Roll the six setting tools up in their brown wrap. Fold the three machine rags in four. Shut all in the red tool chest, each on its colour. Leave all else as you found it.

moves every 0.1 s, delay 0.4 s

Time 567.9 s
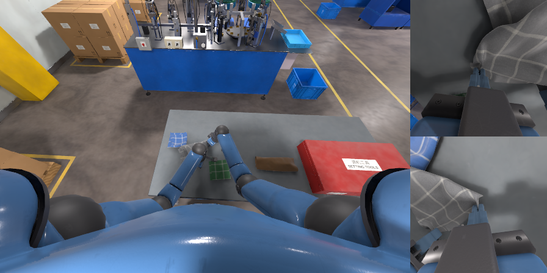C558 R509713366473595517569507572002e546644281 L493719330501600501534499594002e456650260 E500558

R500487499496489490500 L498484500503503499500
R501486499495489491500 L498482500504503499500
R502484499495489491500 L497481501504503499500
R502482499496489491500 L497480502504503500500
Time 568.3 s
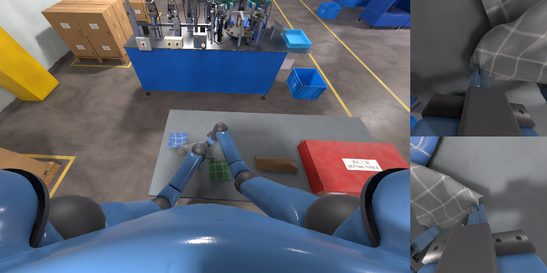C558 R509711366478597512564505577002e544643284 L493717329501600503537497593002e455651257 E500558

R502482499497494494500 L498478502505504500500
R501480500499500498500 L498476502505506499500
R501476500501504500500 L496473503506506499500
R502473499502506501500 L496470503506506500500
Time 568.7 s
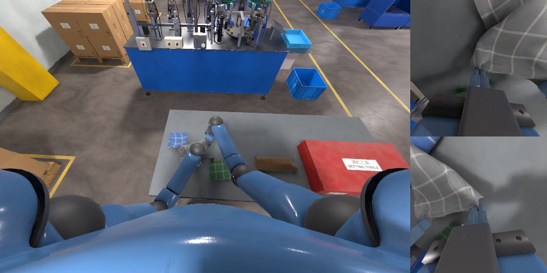C558 R510705366491600503550502586002e541639290 L492709330502600509541491591002e453651254 E500558

R504471499502506502500 L496468505506507500500
R505471500502506502500 L496468506506507499500
R506473501502507502500 L497470507506507499500
R507474501502508502500 L498471508506508500500
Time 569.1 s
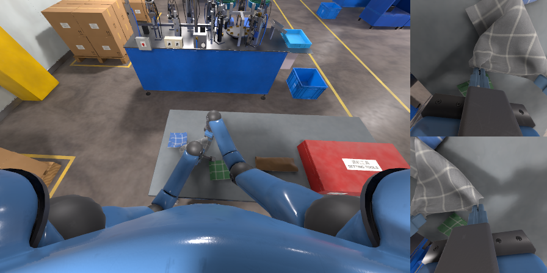C558 R510696366496600501549501587002e540638291 L491698331504599517548483586002e452652251 E500558

R508474502502509502500 L500472511505510501500
R509475503502511503500 L501473514504511502500
R511475505503512503500 L501474517504512503500
R513475506503513503500 L501476519504513503500
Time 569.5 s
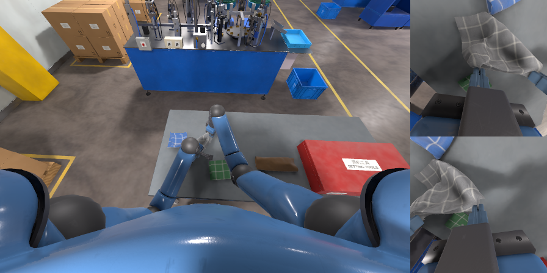C558 R512683366493600505557500582002e541639289 L489684333508596525556475579002e451652251 E500558

R513476508503513503500 L501477521503513502500
R514477509503512503500 L501477523503512502500
R514478509503512503500 L501478524504512503500
R513480510503512503500 L501480524504512503500
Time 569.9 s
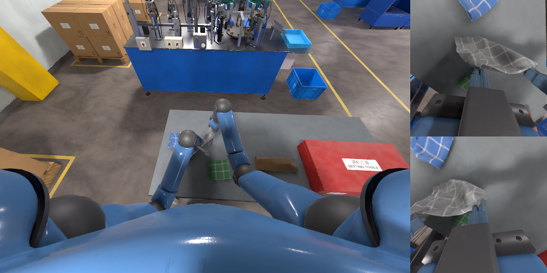C558 R516671368490599510570499572002e543640290 L489672340510595531569472566002e454651256 E500558

R512481511503511503500 L502482524504511502500
R511483511503510503500 L503483524503510502500
R511484511503509503500 L504483524503509503500
R511485513503508503500 L505484525503508503500
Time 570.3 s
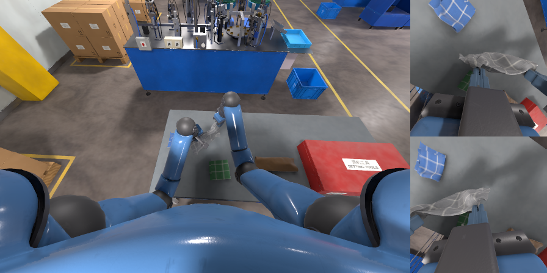C558 R523661371488598517582500557002e545639292 L490662350512593533582471550002e457649267 E500558

R511486515503508502500 L505485526504508503500
R509486516503508502500 L506485527504508503500
R508487517503508503500 L506486528503508502500
R509488519503508503500 L506487529503508502500
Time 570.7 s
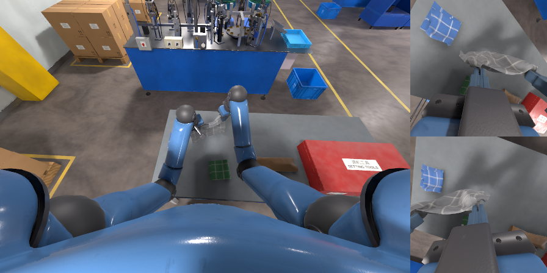C558 R527653376486596523590502543002e547637295 L491654361514592536590473535002e460645278 E500558

R509490519503508503500 L507489529504508503500
R509490519503508503500 L508490529504507503500
R509491519503508502500 L507490529503507503500
R508490520504507502500 L506491529503508502500
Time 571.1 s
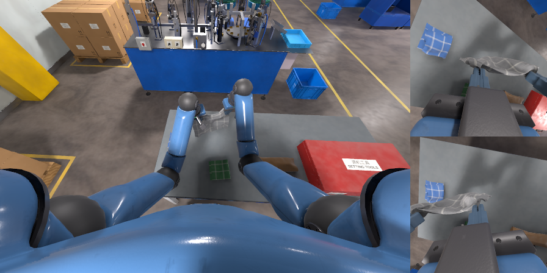C558 R532647384486595529595504532002e549634300 L493647373515591538594475522002e463639288 E500558

R507492520504506502500 L504492528504507502500
R506493520504505502500 L503492528504505502500
R505493521504504502500 L504493529504504502500
R505493523504504502500 L505493530505503501500
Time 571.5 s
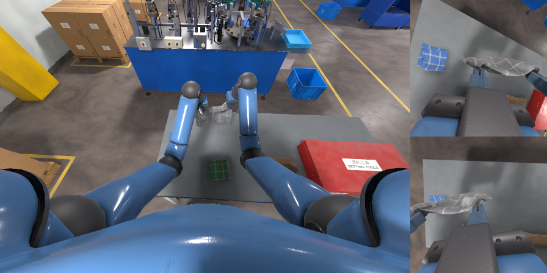C558 R536643392486593535598507521002e550630304 L496643386515590541597479510002e466633298 E500558

R505494524504504502500 L505494530505503501500
R505494524504503501500 L504494530504503502500
R504494525504503501500 L504494530504503502500
R504495525504503502500 L505494529504503501500
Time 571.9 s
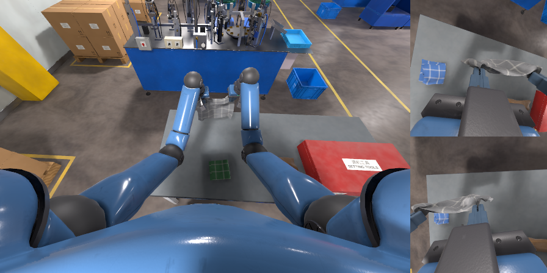C558 R538640402486590541599509514002e552626309 L498640399516588544598482500002e468625306 E500558

R504496524504503502500 L504496527504503501500
R503496522504503501500 L503498525504503501500
R502497517503502501500 L502498519
R501498512502502501500 L502498513502501500500
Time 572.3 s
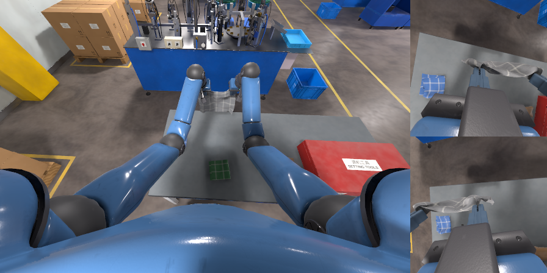C558 R540637413486587547599511509002e552621314 L500637413516586548599485495002e469617313 E500558

R500499506 L501499506
L500500501
hold
hold
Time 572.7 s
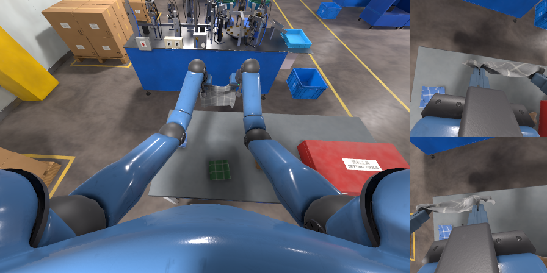C558 R541636423486585552599513506002e553615318 L502636424517584551599486491002e470608319 E500558

hold
hold
hold
hold
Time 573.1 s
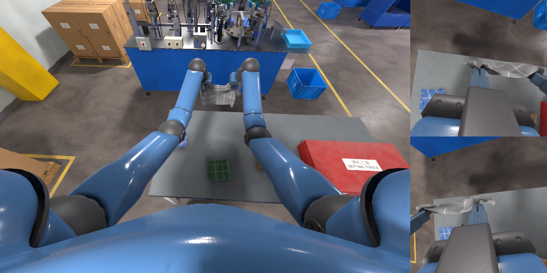C558 R542636425486584552599513505002e553614319 L502636426517583552599486490002e470606320 E500558

hold
hold
hold
hold
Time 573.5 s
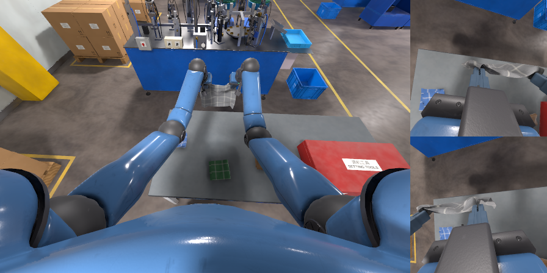C558 R541636425486584552599513505002e553614319 L502636426517584552599486490002e470606320 E500558

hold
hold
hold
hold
